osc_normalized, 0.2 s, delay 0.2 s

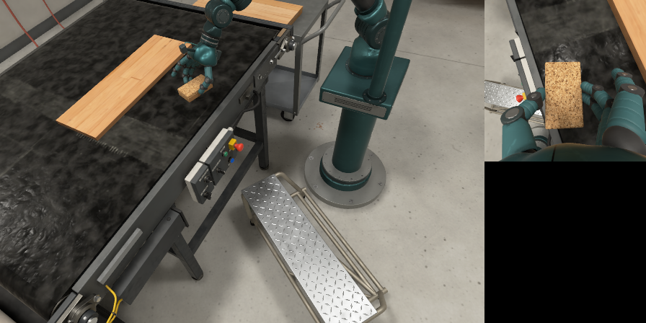R 499 551 979, 23 53 -82, 94 -32 5, 56, tips 0 -41 144, 35 79 144, 12 33 146, -12 33 146, -35 79 144. Camera -154 1236 1715, 36 -49 -79, -87 -48 -10

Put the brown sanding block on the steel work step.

[-0.291, 0.017, 0.014, 0.003, -0.001, -0.021, 0.35, 0.000, 0.000, 0.000, 0.000, 0.000, 0.000, 0.000, 0.000, 0.000, 0.000, 0.000, 0.000, 0.000, 0.000, 0.000]
